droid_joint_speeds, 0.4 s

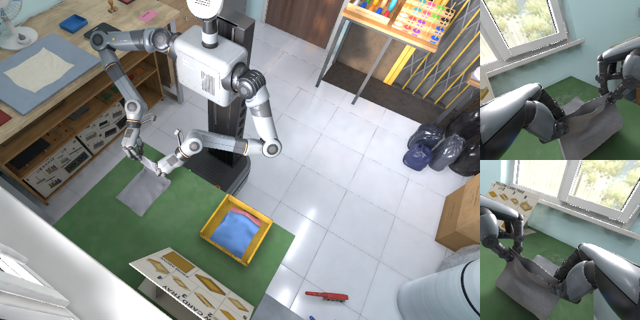R joints 47 75 -85 130 -6 -40 111, 490 -76 119, 16 37 -91, 96 15 23, 0, tips 17 33 124, 24 49 124, 6 49 124, -14 43 57. L joints 7 40 -43 130 3 -57 62, 490 46 120, 17 -37 -91, -97 12 -23, 0, tips 17 -34 124, 24 -49 124, 6 -47 124, -13 -42 59. Torso joints 657. Base. Camera 894 627 1274, -48 -24 -84, -55 83 8

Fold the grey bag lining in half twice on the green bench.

[0.72, -0.10, -0.17, -0.30, 1.49, 0.20, -0.34, 1.00, 0.000, 0.013, -0.007, 0.000, -0.009, -0.005, 0.000, -0.008, -0.004, 0.000, 0.000, 0.000, 0.54, -0.14, 0.29, -0.37, 0.95, -0.43, 0.03, 1.00, 0.003, -0.011, -0.004, 0.000, 0.005, -0.002, 0.000, 0.006, -0.002, 0.000, -0.002, -0.002, -0.002, 0.000, 0.000, 0.000]
